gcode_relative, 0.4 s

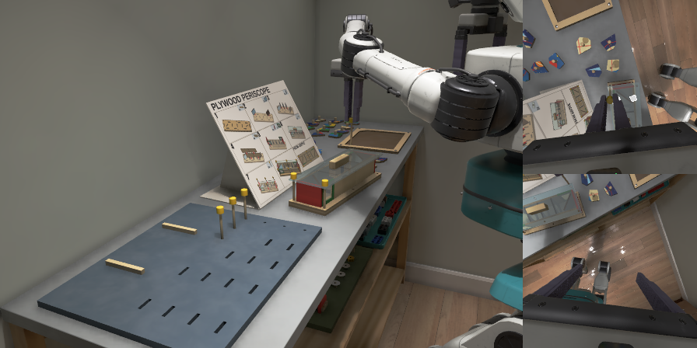R 336 -163 295, 0 0 -100, 0 -100 0, 128. L 590 30 176, 0 0 -100, -91 -41 0, 15. Base. Camera -464 907 483, 83 -45 -34, -48 -88 -2

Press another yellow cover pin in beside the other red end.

T2 G91 G1 X0.0 Y-0.2 Z-11.0 A0.7 B0.0 C-0.5 S0.0
